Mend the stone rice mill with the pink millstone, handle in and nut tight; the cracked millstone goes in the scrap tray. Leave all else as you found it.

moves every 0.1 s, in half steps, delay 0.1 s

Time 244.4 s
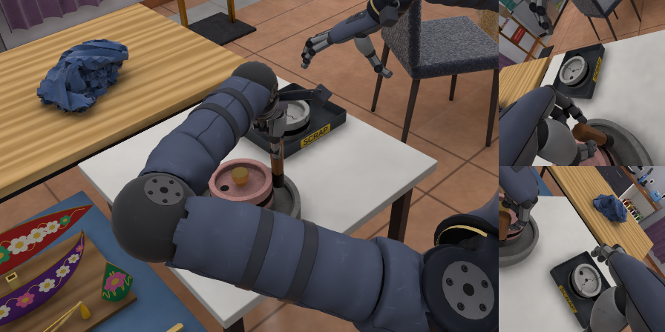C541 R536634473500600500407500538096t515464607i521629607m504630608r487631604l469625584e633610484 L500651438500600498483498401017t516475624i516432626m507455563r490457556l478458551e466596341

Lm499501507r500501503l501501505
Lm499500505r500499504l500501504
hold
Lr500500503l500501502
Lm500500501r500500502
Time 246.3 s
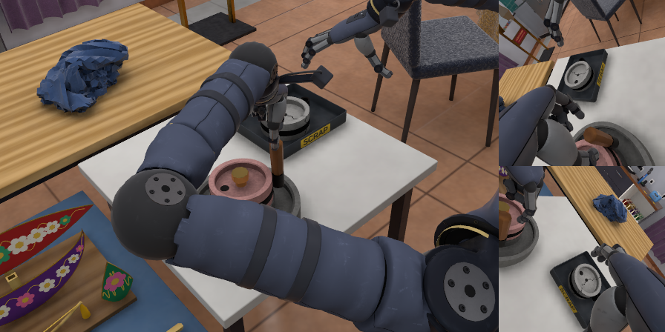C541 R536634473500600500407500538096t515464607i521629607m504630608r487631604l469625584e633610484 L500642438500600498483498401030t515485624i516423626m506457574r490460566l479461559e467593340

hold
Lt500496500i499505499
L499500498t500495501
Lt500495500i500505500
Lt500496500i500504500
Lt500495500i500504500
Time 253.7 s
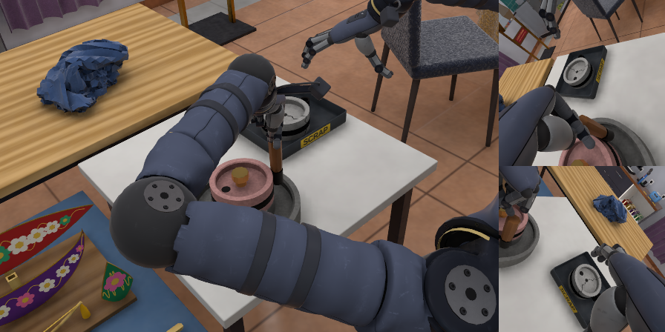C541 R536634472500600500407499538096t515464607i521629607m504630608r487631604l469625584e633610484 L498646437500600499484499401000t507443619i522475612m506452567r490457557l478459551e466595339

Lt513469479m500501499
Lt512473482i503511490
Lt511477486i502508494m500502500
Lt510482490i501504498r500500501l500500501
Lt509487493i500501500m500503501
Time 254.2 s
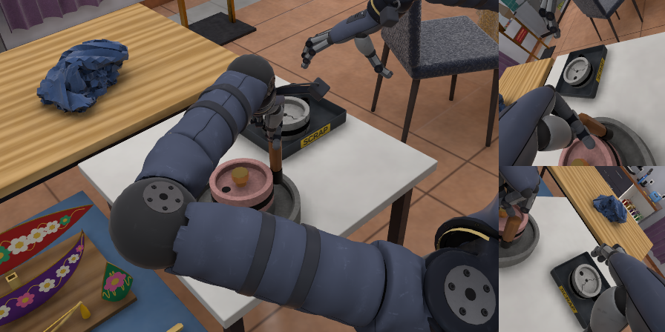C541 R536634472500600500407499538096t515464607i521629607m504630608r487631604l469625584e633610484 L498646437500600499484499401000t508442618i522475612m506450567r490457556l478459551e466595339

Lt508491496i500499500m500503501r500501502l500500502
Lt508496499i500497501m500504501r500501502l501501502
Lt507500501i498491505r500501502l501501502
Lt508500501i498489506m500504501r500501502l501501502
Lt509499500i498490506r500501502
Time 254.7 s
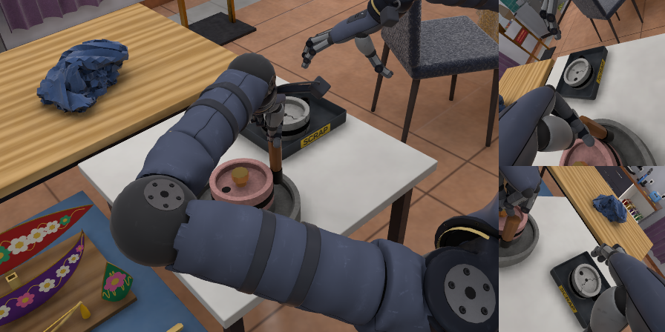C541 R536634472500600500407499538096t515464607i521629607m504630608r487631604l469625584e633610484 L499646438500600499484499401000t507445620i521471615m506453568r490458559l479460554e466595340

Lt508511504i496480509m500503503r500501503l500501503
Lt509496499i499493504l500500502
Lt508510504i497481508m501502504r500500503l500500502
Lt509496501i500497502m501501502r500500501
Lt508498501i499497502
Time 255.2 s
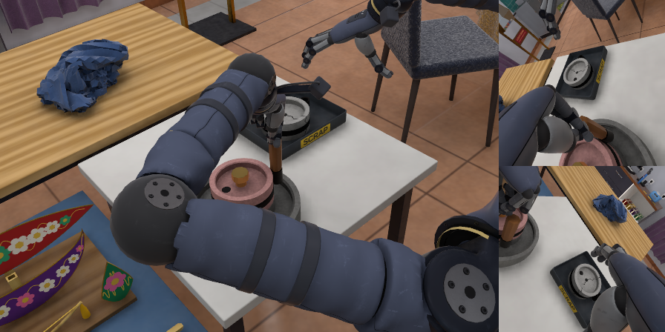C541 R536634472500600500407500538096t515464607i521629607m504630608r487631604l469625584e633610484 L499647438500600499484499401000t508450621i519462620m506456570r490460563l479460557e466595340

hold
Lt508493499i500501500
Lt508492498i500502499r500500499l500500499
Lt508491497i500503498m500500499
Lt509488497i501505498
Lt508487496i501505497
Lt508486496i501506497m500500499r499499499
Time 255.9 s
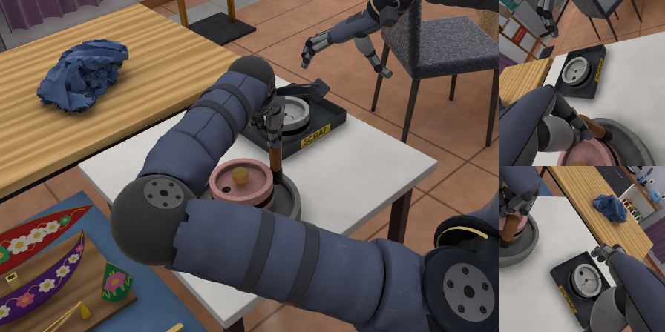C541 R536634472500600500407500538096t515464607i521629607m504630608r487631604l469625584e633610484 L499648438500600498484498401000t508453623i519461621m507456571r490460563l479460556e466595340

Lt509484495i502507496l500500499
Lt509483494i501508496
Lt509482493i502509495m500501498r500500499
Lt509481493i502510495
Lt509480492i502511494
Lt509479492i502511493
Lt510478491i503513492m500501498l500499499
Lt510477491r500500499
Lt510476490i503512493
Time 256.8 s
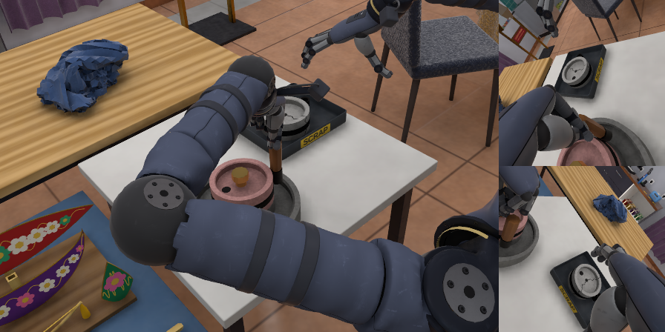C541 R536634472500600500407500538096t515464607i521629607m504630608r487631604l469625584e633610484 L499648437500600498484498401000t507452623i519463620m506455570r490459561l478460555e466595340

Lt510475489i503513492
Lt510474488i503514491m500501498
Li503515491r500499499
Lt511473487i504515490l501500499
Lt511472487i504517489
Lt511471486i504517488m500501498r500500499
Lt512471485i504517488
Lt512469484i504518487
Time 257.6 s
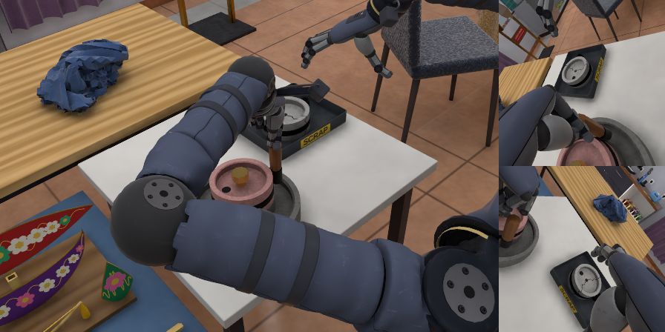C541 R536634472500600500407500538096t515464607i521629607m504630608r487631604l469625584e633610484 L499648437500600498484498401000t507450623i520466619m506454569r490458559l479459554e466595340

Lt512469484m500501498
Lt512469483i504517487l500500499
Lt512468482i504518486m500501498r500499499
Lt512467482i504518486
Lt513467482m500501498
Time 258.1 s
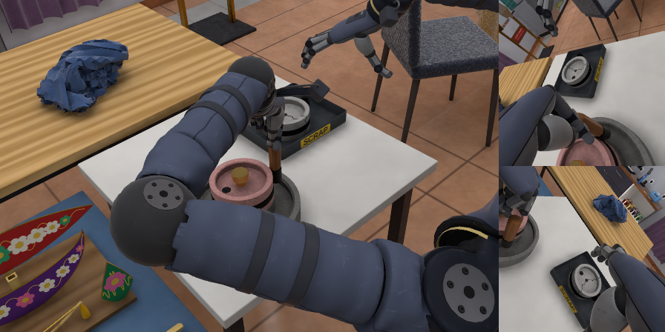C541 R536634472500600500407500538096t515464607i521629607m504630608r487631604l469625584e633610484 L498648437500600498484498401000t507448622i520468617m506453569r490458558l479459553e466595340

Lt513467481i504517486r500500499l500499500
Lt513466480i504517486
Li504517485m500501499
Lt514465478i504517485l500500499
Lt514464478i504517486
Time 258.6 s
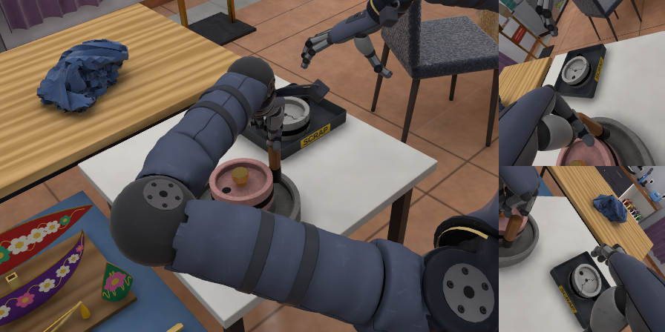C541 R536634472500600500407500538096t515464607i521629607m504630608r487631604l469625584e633610484 L498648437500600498484498401000t506447621i521472614m506452569r490458558l478459553e466595340

Lt514464478
Lt514465477i504516486m500501499r500499499
Lt515464476i505518483
Lt515463475i505519482
hold
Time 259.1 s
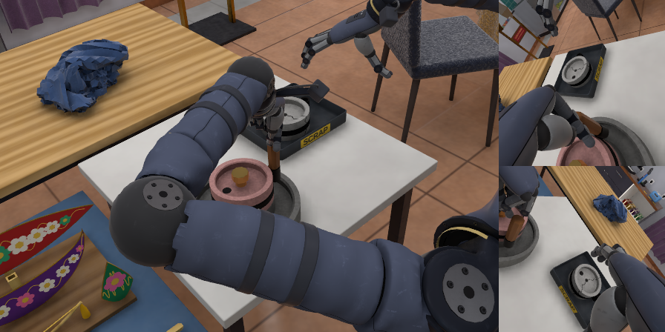C541 R536634472500600500407500538096t515464607i521629607m504630608r487631604l469625584e633610484 L498648437500600498484498401000t507444620i521474613m506450568r490457557l478459552e466595340

Lt515464475
Lt515464475m500502499r500500499l500499499
hold
hold
Li504516485m500502499
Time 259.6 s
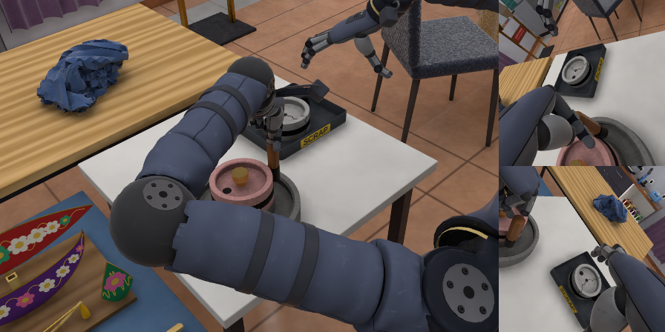C541 R536634472500600500407500538096t515464607i521629607m504630608r487631604l469625584e633610484 L498648437500600498484498401000t507443620i522475612m506450568r490457556l478458551e466595340

hold
Lt514466476
hold
Lt513468477m500502500
Lt513468478
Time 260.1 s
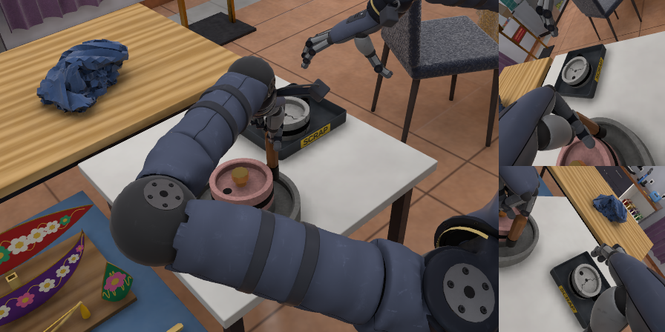C541 R536634472500600500407500538096t515464607i521629607m504630608r487631604l469625584e633610484 L499648437500600498484498401000t508440618i522474613m506449568r490457556l478458551e466595340

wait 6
Lt512469478
hold
hold
Li504515486
hold
hold
hold
Lt511473482i503514488
Lt510477486i502510492l501500501
Lt509481489i501507494m501503500r500500501l501501501
Lt509483491i502507494m501503501
Li502507495m500504501r500501502l500501501
Li501505496
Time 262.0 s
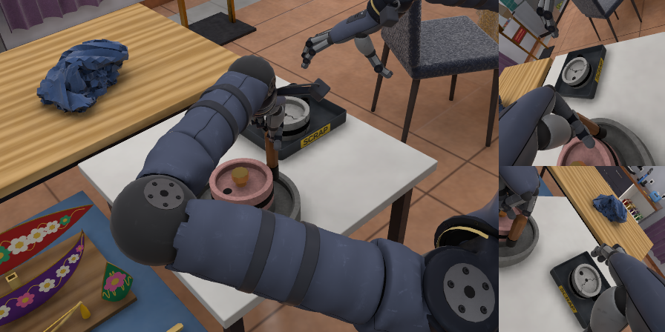C541 R536634472500600500407500538096t515464607i521629607m504630608r487631604l469625584e633610484 L499648437500600498484498401000t509441619i521474613m506449569r490457557l478459551e466595340

Lt510480489i501506495m500503501l500500501
Lt511479488i502508494
Lt511478487i502508494
Lt511477487l501500500
Lt511476486i502511491
Lt511475486
Lt512474485i503512490
Lt512473483i503512489m500502500r499500499
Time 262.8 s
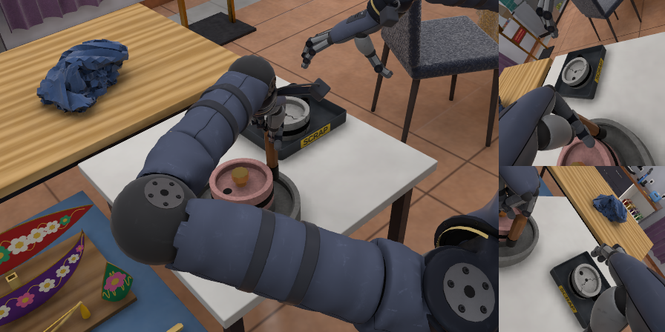C541 R536634472500600500407500538096t515464607i521629607m504630608r487631604l469625584e633610484 L499648438500600498483498401000t507442620i521473614m506450569r490458558l479459552e466595340

Lt512472482i503513489
Lt512471481i503512489
Lr500499499l500500499
Lt512471481i503513488
Lt512471480
Lt512471480i503513489
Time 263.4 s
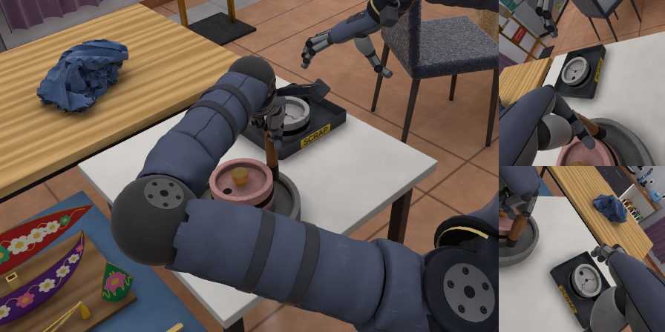C541 R536634472500600500407500538096t515464607i521629607m504630608r487631604l469625584e633610484 L499648437500600498483498401000t508440619i522476612m506449568r490457557l478459552e466595340

Lt512470479i503513488m500502500l500499500
Li504515486r500500499
Lt511470479i504517484
Ll500500499
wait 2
Lt511474483i503512489
Lt510479487i502509493l501500501
Lt509482490i501505496m500504500r500500501
Lm500504501l501501501
Lr500500501l501501501
hold
Lr500500501l500500501
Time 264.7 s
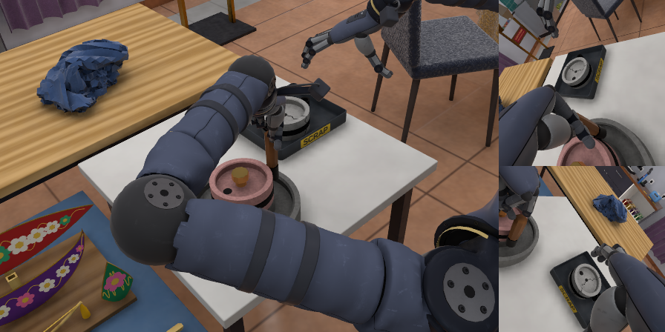C541 R536634472500600500407500538096t515464607i521629607m504630608r487631604l469625584e633610484 L499648438500600498483498401000t509440619i522475612m506449569r490457557l479459552e466595340

hold
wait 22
L500490500i501505496m500501500
L498476497t507491495i499496502r500501501l501500501
L498468494t506511503i496479510m501503502r500500503l501502503
L497468492t505524505i494467512m501506504r500501505l501502504
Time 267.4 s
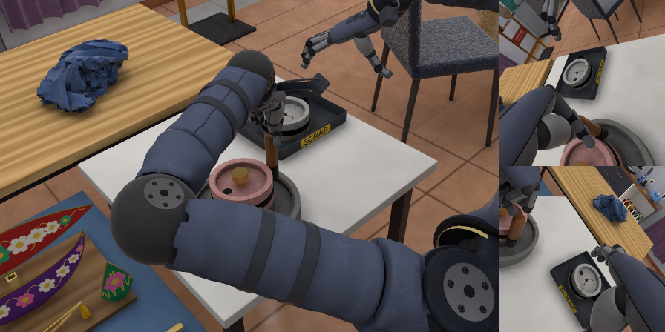C541 R536634473500600500407500538096t515464607i521629607m504630608r487631604l469625584e633610484 L499644437500600498483498401000t509440618i521473613m505449569r490458559l479459553e466594339

L498480494t505525506r500501503l501502503
Lt505522505i495474509m500503502r500500502l500500502
Lt507517505i497481506m500503502r500500502l500500502
Lt506509502
L500498500t502507500i499493500m500501501r500500502l500500502
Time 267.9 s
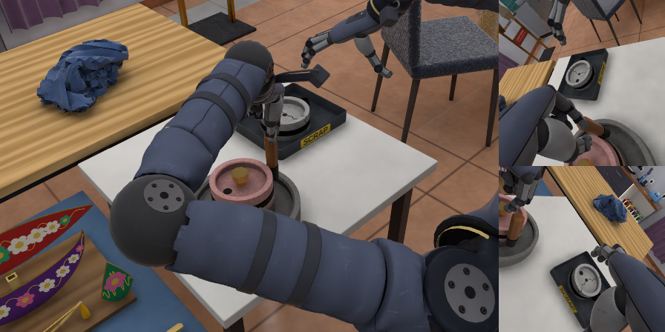C541 R536634473500600500407500538096t515464607i521629607m504630608r487631604l469625584e633610484 L498641436500600498483498401003t514466624i516441625m506456574r490459564l479461558e466594338

L501492497t501513500i499487500r500501501
L500488496t500521500i499480500r500501501
L500482493t500525500i500475500r500501501
L500478493t500527500i500474500
L498480494t501525499i501475498
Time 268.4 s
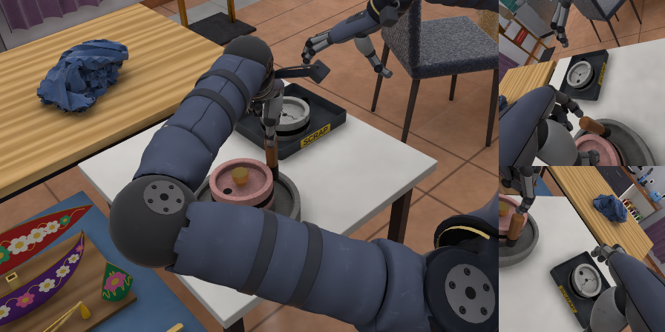C541 R536634473500600500407500538096t515464607i521629607m504630608r487631604l469625584e633610484 L498638435500600498483498401041t515491624i515415625m506456574r490460566l479461559e467593337

L500486496t500517498
hold
L500498500i500498500
Lt500501500
hold
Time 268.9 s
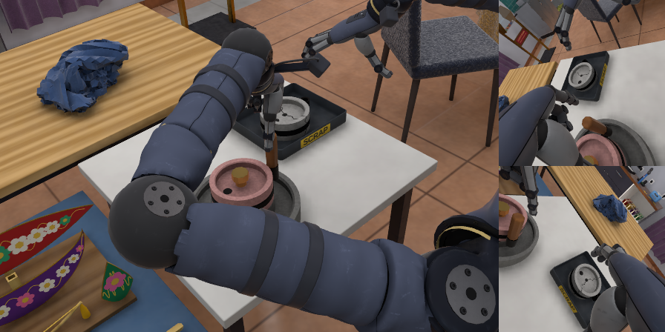C541 R536634473500600500407500538096t515464607i521629607m504630608r487631604l469625584e633610484 L498635435500600498483498401072t515512623i516394623m506456574r490460566l479461560e467592336

hold
L493484493e503492489
L485468484
L477450474
L471440469
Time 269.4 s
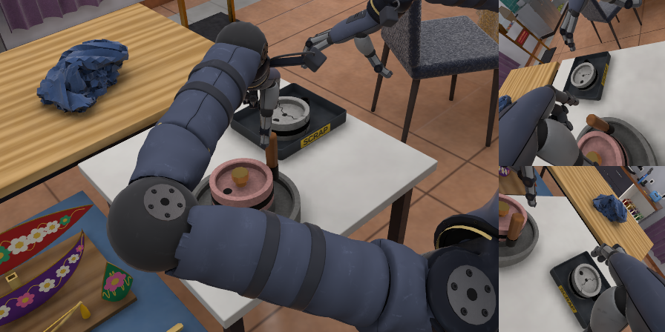C541 R536634473500600500407500538096t515464607i521629607m504630608r487631604l469625584e633610484 L496631432500600498483498401073t515512623i516394624m506456574r490460566l479461560e467591334

L469434465
L470436467e506490472
L477450474
L485466484
L493482493
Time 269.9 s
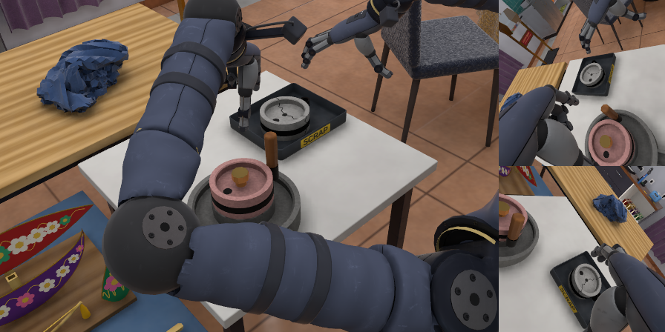C541 R536634473500600500407500538096t515464607i521629607m504630608r487631604l469625584e633611484 L489615424500600499483499401073t515512623i516394624m506456574r490460566l479461560e468590327

hold
hold
hold
hold
hold
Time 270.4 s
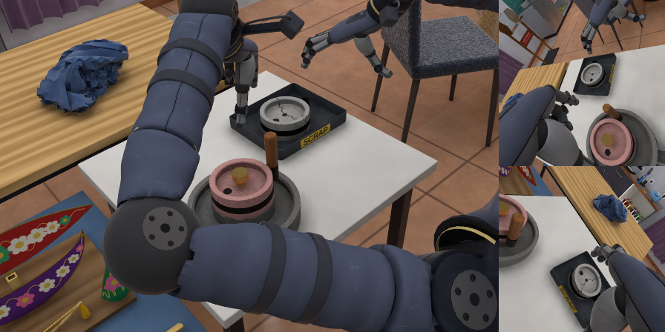C541 R536634473500600500407500538096t515464607i521629607m504630608r487631604l469625584e633610484 L488614424500600498483498401073t515512623i516394624m506456574r490460566l479461560e468589327

hold
hold
hold
hold
hold
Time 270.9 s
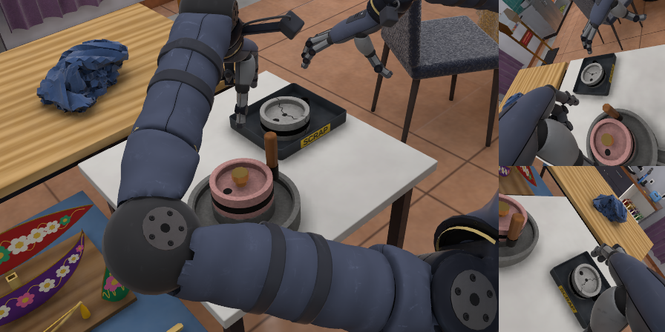C541 R536634473500600500407500538096t515464607i521629607m504630608r487631604l469625584e633610484 L488614424500600498483498401073t515512623i516394624m506456574r490460566l479461560e468589327

done
